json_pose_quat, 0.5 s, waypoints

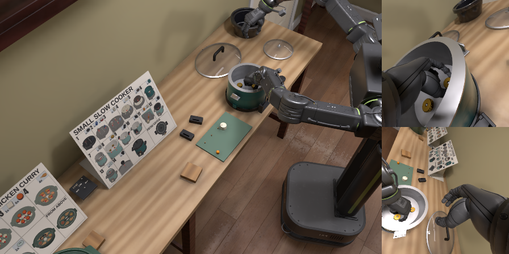R 563 -199 320, -1 0 -100, 87 49 0, 35, tips 13 15 104, 20 63 105, 5 63 105, -8 34 55, -18 33 50. L 516 -137 69, -14 -13 -98, -76 65 2, 11, tips 0 -23 104, 26 -55 105, 6 -38 58, -8 -34 53, -18 -34 47. Base. Camera 569 1144 1399, 12 -59 -80, -98 -19 0
{"right": {"position": [0.563, -0.199, 0.320], "rotation": [0.005, -0.503, -0.864, 0.000], "gripper": 0.035, "thumb": [0.013, 0.015, 0.104], "index": [0.020, 0.063, 0.105], "middle": [0.005, 0.063, 0.105], "ring": [-0.008, 0.034, 0.055], "little": [-0.018, 0.033, 0.050]}, "left": {"position": [0.516, -0.137, 0.069], "rotation": [0.090, 0.415, -0.905, 0.033], "gripper": 0.011, "thumb": [0.000, -0.023, 0.104], "index": [0.026, -0.055, 0.105], "middle": [0.006, -0.038, 0.058], "ring": [-0.008, -0.034, 0.053], "little": [-0.018, -0.034, 0.047]}, "base": [0.000, 0.000, 0.000]}

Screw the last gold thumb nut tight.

{"right": {"gripper": 0.036, "ring": [-0.009, 0.034, 0.055]}, "left": {"gripper": 0.000, "thumb": [0.015, -0.032, 0.102], "index": [0.014, -0.045, 0.103], "ring": [-0.008, -0.034, 0.052]}}
